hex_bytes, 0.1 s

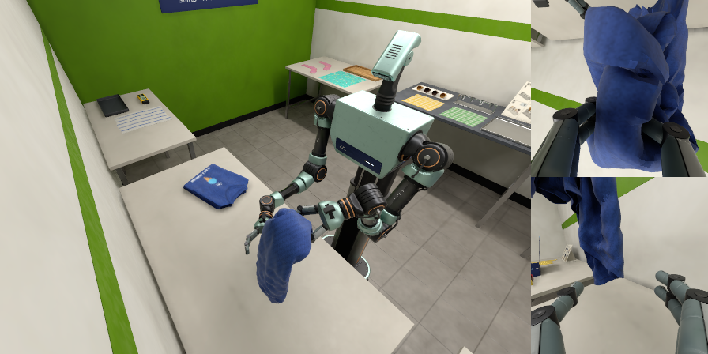R -17 847 518, -9 1 -100, -100 0 9, 99, tips 0 -59 146, 12 57 147, -12 57 147. L 82 598 440, -91 38 -14, 22 18 -96, 13, tips 0 14 143, 12 -16 146, -12 -16 146. Base. Camera 1895, 0 67 75, 100 0 0

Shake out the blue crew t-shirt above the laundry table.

7FE7F77F98398117ED3848008108018007E68018007E68017F38237FB87D82082CFFB800800800800800800800800800800800800
